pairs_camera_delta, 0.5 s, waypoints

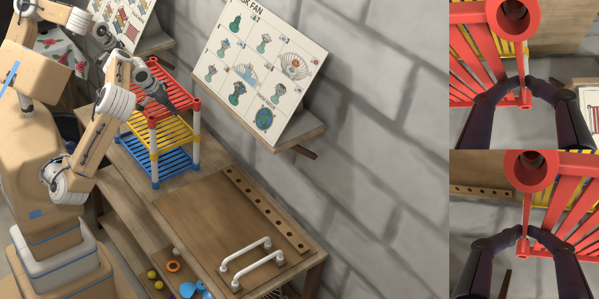R -172 -130 1900, 41 48 78, -58 -52 62, 0, tips 0 -7 145, 0 8 145. L -346 -303 2076, 37 46 80, -57 -57 59, 0, tips 0 6 145, 0 -9 146. Base. Camera 1528, 4 -73 -68

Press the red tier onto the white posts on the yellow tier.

R: position x=+0 y=+4 z=+2 thumb thumb_x=+0 thumb_y=-2 thumb_z=+0 index index_x=+0 index_y=+1 index_z=+0 | L: position x=+0 y=+4 z=+2 rotation rx=+0.0 ry=+0.1 rz=+0.1 thumb thumb_x=+0 thumb_y=+1 thumb_z=+0 index index_x=+0 index_y=-1 index_z=+0 | base forward=+0 left=+0 turn_left=+0.0
